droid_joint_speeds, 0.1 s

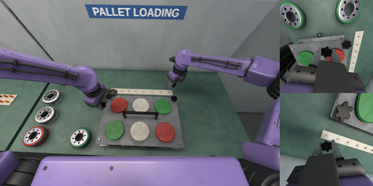R joints 108 42 59 95 -54 -84 -136, 532 -207 101, 1 0 -100, -46 89 -1, 34. L joints 158 22 19 134 -32 -47 131, 367 191 150, 0 0 -100, 95 -32 -1, 34. Torso joints 804. Base. Head 0 57. Camera 120 0 646, 54 0 -84, 0 -100 0

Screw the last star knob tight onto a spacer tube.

[0.19, 0.00, 0.00, 0.02, 0.21, -0.17, 0.04, 0.78, 0.00, 0.00, 0.00, 0.00, 0.00, 0.00, 0.00, 0.78, 0.000, 0.000, 0.000, 0.00, 0.00, 0.00]
